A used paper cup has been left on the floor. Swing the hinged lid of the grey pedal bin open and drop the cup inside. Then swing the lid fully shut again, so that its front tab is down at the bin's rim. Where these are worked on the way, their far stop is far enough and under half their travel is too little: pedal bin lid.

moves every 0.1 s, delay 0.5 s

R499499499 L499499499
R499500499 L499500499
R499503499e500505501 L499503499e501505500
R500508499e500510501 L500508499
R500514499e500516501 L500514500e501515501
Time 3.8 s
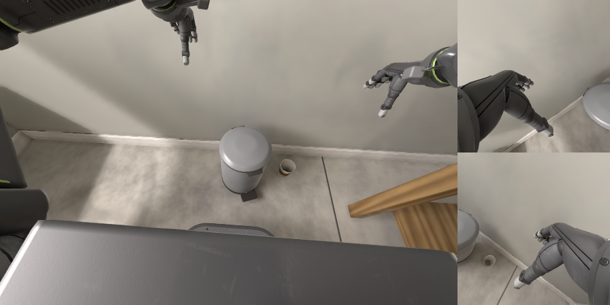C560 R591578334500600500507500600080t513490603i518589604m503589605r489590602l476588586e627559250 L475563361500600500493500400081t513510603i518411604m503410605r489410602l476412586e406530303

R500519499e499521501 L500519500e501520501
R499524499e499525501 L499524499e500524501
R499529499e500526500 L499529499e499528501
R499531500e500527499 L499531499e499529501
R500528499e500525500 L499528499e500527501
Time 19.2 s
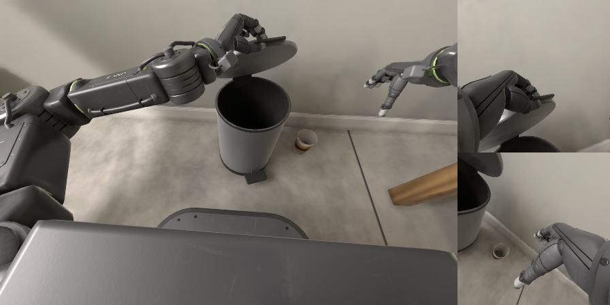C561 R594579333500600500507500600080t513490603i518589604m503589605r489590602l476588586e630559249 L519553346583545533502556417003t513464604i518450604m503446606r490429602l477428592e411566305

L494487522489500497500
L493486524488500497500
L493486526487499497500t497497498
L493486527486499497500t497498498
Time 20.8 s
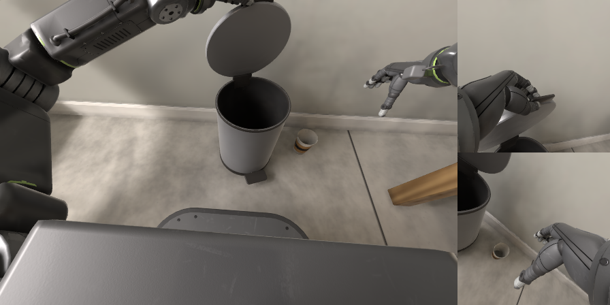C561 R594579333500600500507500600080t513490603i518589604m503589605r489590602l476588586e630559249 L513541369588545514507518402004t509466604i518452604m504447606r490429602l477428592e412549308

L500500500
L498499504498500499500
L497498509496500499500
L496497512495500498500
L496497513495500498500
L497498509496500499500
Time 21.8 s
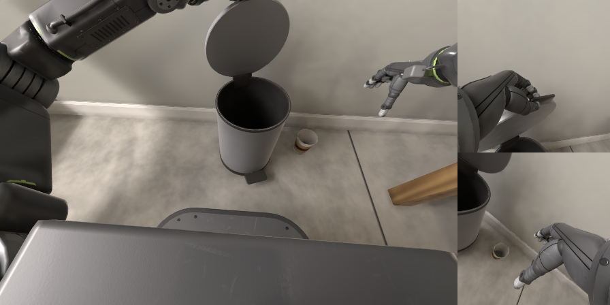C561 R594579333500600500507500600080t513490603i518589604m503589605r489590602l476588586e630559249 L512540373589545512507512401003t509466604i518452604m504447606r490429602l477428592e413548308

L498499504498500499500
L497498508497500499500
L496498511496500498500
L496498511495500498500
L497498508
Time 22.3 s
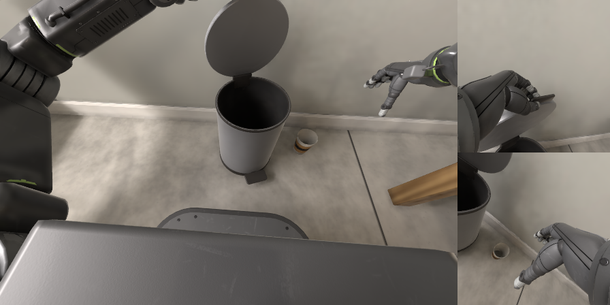C561 R594579333500600500507500600080t513490603i518589604m503589605r489590602l476588586e630559249 L512539374589545511507510401003t509466604i518452604m504447606r490429602l477428592e414547309

hold
hold
hold
hold
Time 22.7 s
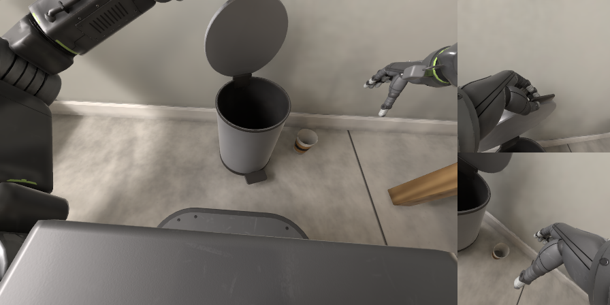C561 R594579333500600500507500600080t513490603i518589604m503589605r489590602l476588586e630559249 L511539377589544509508506400003t509465603i518452604m504447606r490429602l477428592e415547309

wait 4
L498499503498501500500
L497499506497501499500
L496499510496500499500
L496499510495500499500
L497499508
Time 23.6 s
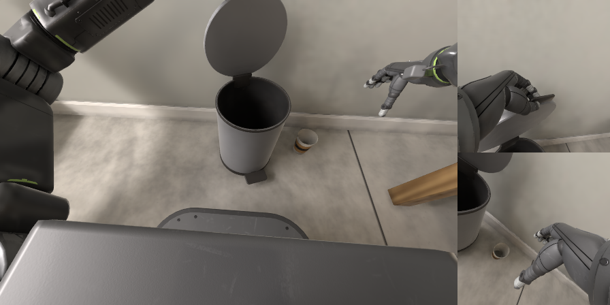C561 R594579333500600500507500600080t513490603i518589604m503589605r489590602l476588586e630559249 L510539378590544509508504400003t509465603i518452604m504447606r490429602l477428592e415546309

hold
hold
hold
hold
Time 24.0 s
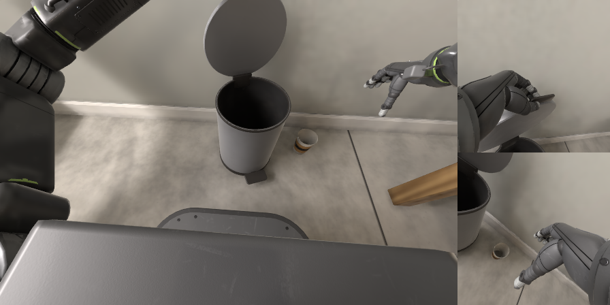C561 R594579333500600500507500600080t513490603i518589604m503589605r489590602l476588586e630559249 L510538381590543507507500400003t509465603i518452604m504447606r490429602l477428592e416546310

L498499503498500499500e501497500
L497499507497500499500
L496499510496500499500
L496499510495500499500
L497499507
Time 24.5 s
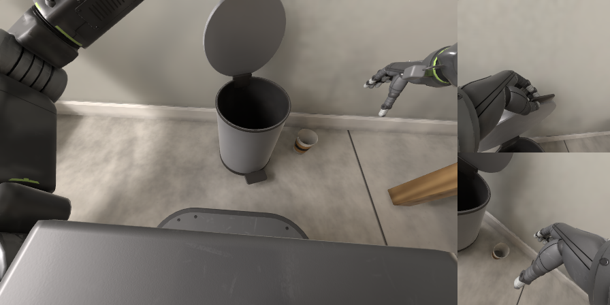C561 R594579333500600500507500600080t513490603i518589604m503589605r489590602l476588586e630559249 L509538382590543506507498400003t509465603i518452604m504447606r490429602l477428592e417546310

L498499504498500499500
hold
hold
hold
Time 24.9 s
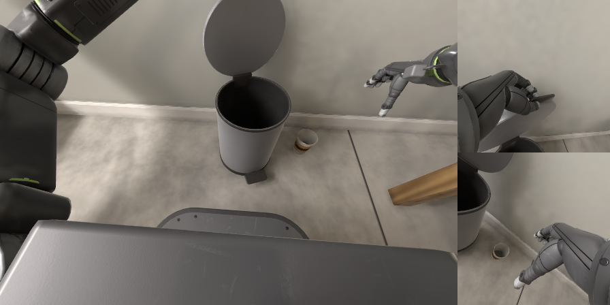C561 R594579333500600500507500600080t513490603i518589604m503589605r489590602l476588586e630559249 L509538385590542504507494400003t509465603i518451604m504447606r490429602l477428592e419544311

L498500505498500499500
L497500510496500499500
L497500510496500499500
L497500506497500499500
hold
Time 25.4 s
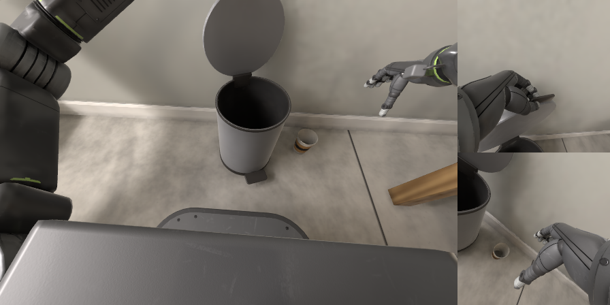C561 R594579333500600500507500600080t513490603i518589604m503589605r489590602l476588586e630559249 L508538386591542503507492401003t509465603i518451604m504447606r490429602l477428592e419544311

hold
hold
L498500504498500500500
L497500507497500499500
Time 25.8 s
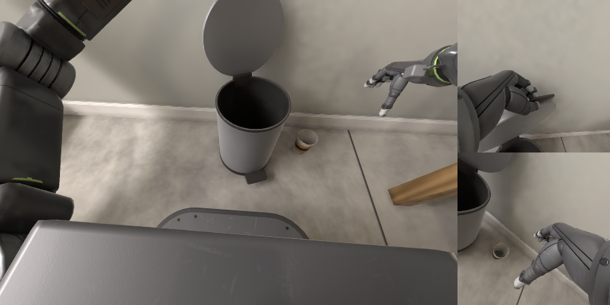C561 R594579333500600500507500600080t513490603i518589604m503589605r489590602l476588586e630559249 L508538389591541502507488401003t509465603i518451604m504447606r490429602l477428592e422544312

L497500507497500499500
L498500504
hold
hold
hold
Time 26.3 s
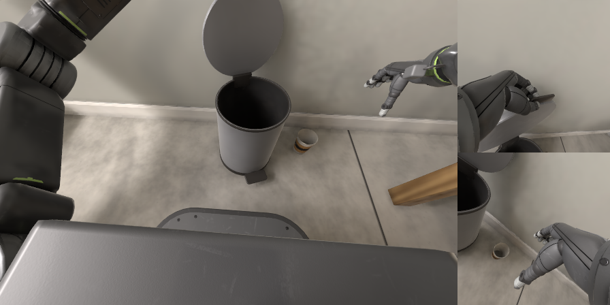C561 R594579333500600500507500600080t513490603i518589604m503589605r489590602l476588586e630559249 L507538389591541501507487401003t509465603i518451604m504447606r490429602l477428592e422544312

Rt500499500i500501500
Rt500494498i500507497m500504498r500502499
Rt499487493i500513493m500511494r500508496l500504497
Rt500482488i500518488m500516490r500512493l499508494
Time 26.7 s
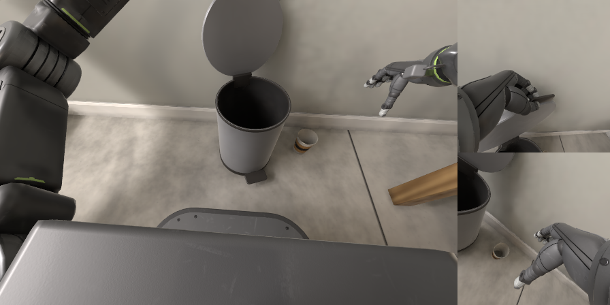C561 R594579333500600500507500600080t513489603i518589604m503589605r489590602l476588586e630559249 L507538391592540500507485401003t509465603i518452604m504447606r490429602l477428592e423545313

Rt498485489i500516488m500516488r500518488l498514488
Rt499491492r500513490l498515486
Rt498496496m500507495
Ri500502498m500503498r500504496
Rl499502497
R499503503t502499499
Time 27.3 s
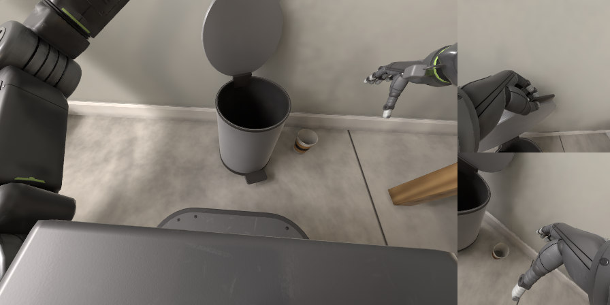C561 R594579333500600500507500600080t512473593i518605595m503604596r489602596l476594582e630559249 L507538391592540500507485401003t509465603i518452604m504447606r490429602l477428592e423545313

R499509508500499500500e499501504
R498516514500498500500
R498521518e497502510
R497525521500497500500
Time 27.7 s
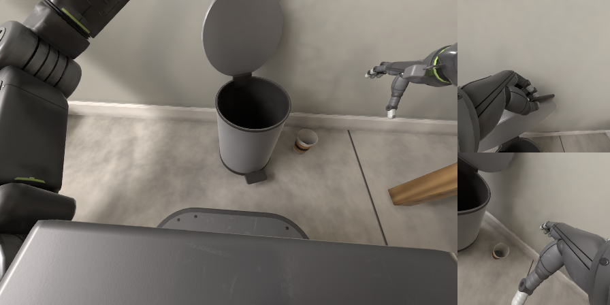C561 R594579333500600500507500600080t510469590i518610590m503610591r489611588l474604571e630559249 L507538391592540500507485401003t509465603i518452604m504447606r490429602l477428592e423545313

R498527522501497500500
R498530523501496499500
R497533523
R496535523501497500500
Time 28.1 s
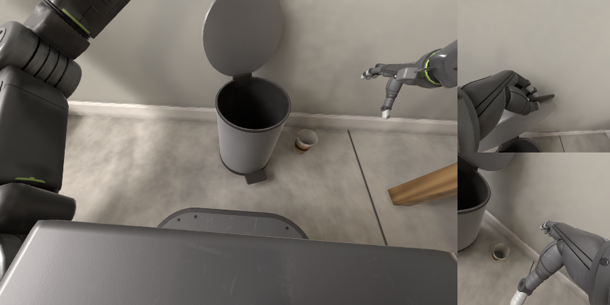C561 R593583337500600500505501600080t512469589i518610590m503610591r489611588l474603572e629561251 L507538391592540500507485401003t509465603i518452604m504448606r490429602l477428592e423545313

R496538522500497500500
R496539521500496500500e491516514
R496540520501496500500
R497541519501496500500
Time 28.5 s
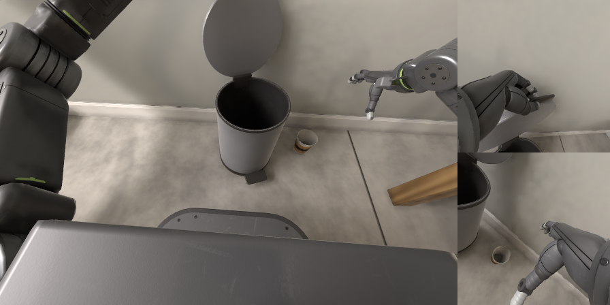C561 R593593344500600500502500600080t512469589i518610590m503610591r489611588l474603572e627565255 L507539391592540501507485401003t509465603i518452604m504448606r490429602l477428592e423545313

R498542517501497499500
R498543515501497499500
R498543514501497499500
R498542513
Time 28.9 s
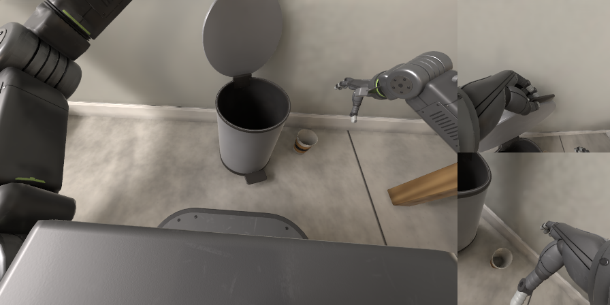C561 R591605351500600499498501600080t512469589i518610590m503610591r489611588l474604572e624570260 L507539391592540501507485401003t509465603i518452604m504448606r490429602l477428592e423545313

R498542511500498500500
R498541510501498500500
R498541508
R499539507501498500500
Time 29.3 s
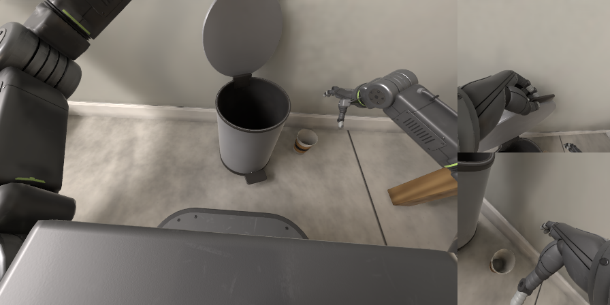C561 R591619356500600500494500600080t512469589i518610590m503610591r489611588l474604571e621576263 L507539391592540500507485401003t509465603i518452604m504448606r490429602l477428592e423545313

R499537506
R500534505
R500531504500499499500
R499525503
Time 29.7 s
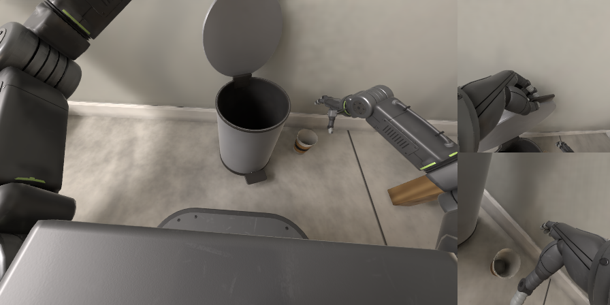C561 R590632360500600500492500600080t512469589i518610590m503610591r489611588l474604571e617582266 L507539391592540500507485401003t509465603i518452604m504448606r490429602l477428592e423545313

hold
hold
hold
hold
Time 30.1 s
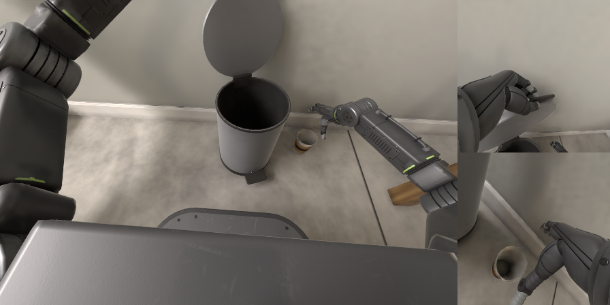C561 R590643362499600500490500600080t512469589i518610590m503610591r489611588l474604571e613586268 L507539391592540500507485401003t509465603i518452604m504448606r490429602l477428592e423545313

hold
hold
hold
R500498500
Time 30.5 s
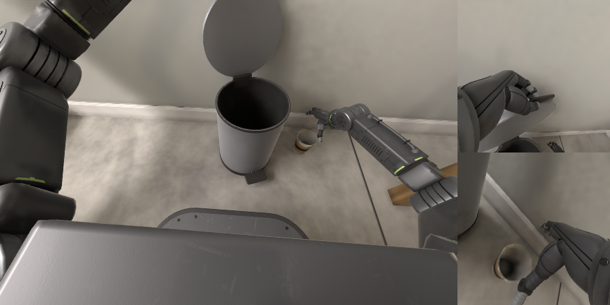C561 R590648362500600500490500599080t512469589i518610590m503610591r489611588l474604571e612588268 L507539391592540500507485401003t509465603i518452604m504448606r490429602l477428592e423545313

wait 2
R500505500t500505504i500494505m500495504r500495504l502496505
R499511500
R499519499i500494505m500495504r500495504
R499522499t500502502m500496503r500496503
R499525499i500498501m500498502
R500526498t500501501
R500526498i500498501m500499500
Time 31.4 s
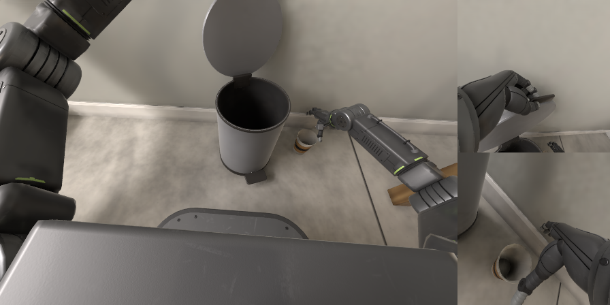C561 R590649362500600500490500599080t512472592i518606593m503607594r489608590l475602574e611589268 L507539391592540500507485401003t509466603i518452604m504448606r490429602l477428592e423545313

R499525499t500504503i500496502m500497501
R500523500t500501501i500499500m500499500
R500520500i500501499m500501500
R501514500
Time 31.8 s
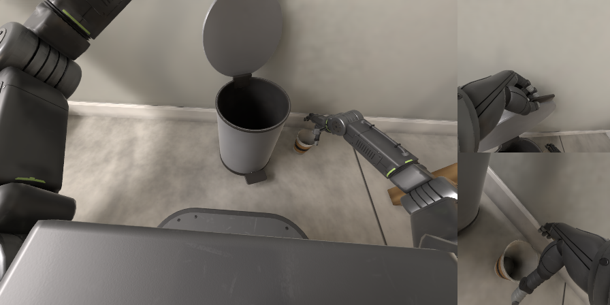C561 R590656362500600500490500599080t512474594i518603596m503604597r489604593l476600576e609592269 L507539391592540500507485401003t509465603i518452604m504448606r490429602l477428592e423545313

hold
Ri500501500
R500500499
hold
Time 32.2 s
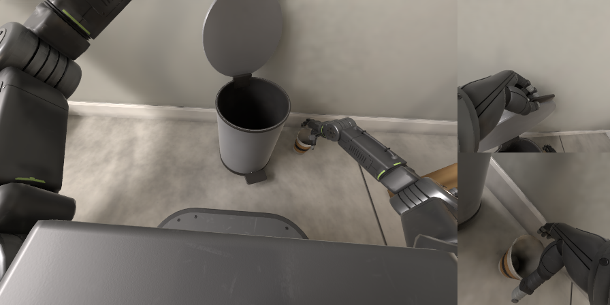C561 R590664362500600500490500599080t512476595i518601596m503602597r489604593l476600576e606594270 L507539391592540500507485401003t509466603i518452604m504448606r490429602l477428592e423545313

hold
Rt500503501i500497502m500497502r500498502l500497503
Rt500505503i500494504m500495504r500496503l501495504
Rt500504503m500495504r500496503l500495504
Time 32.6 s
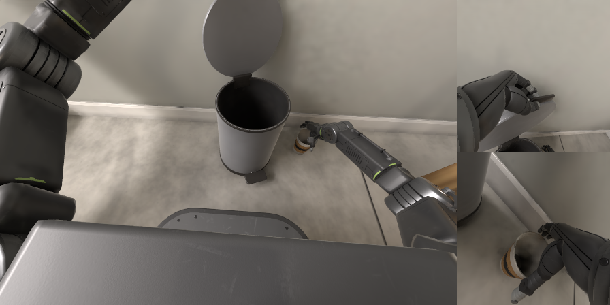C561 R590666362500600500490500599080t513475595i518603596m503604597r489604593l476600576e605595270 L507539391592540500507485401003t509466603i518452604m504448606r490429602l477428592e423545313

Rt500502501i500495503m500494503r500495503l500495504
Rt500501500i500495503m500494503r500495503l500495504
Rt500501501i500495503m500494503r500495503l500494505
Rt500503502i500495503m500495503r500496503
Rt500503502i500495503m500495503r500496503l500496503
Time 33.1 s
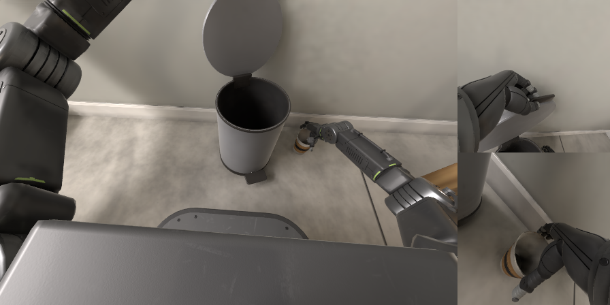C561 R590666362500600500490500599080t512479597i518598599m503600600r489601596l477596580e605595270 L507539391592540500507485401003t509466603i518452604m504448606r490429602l477428592e423545313

Rt500504502i500495503m500495502r500495503l500495503
Rt500504502i500495502m500495501r500494502
Rt500504502i500499500m500495500r500494501
Rt500499499m500495500r500495500
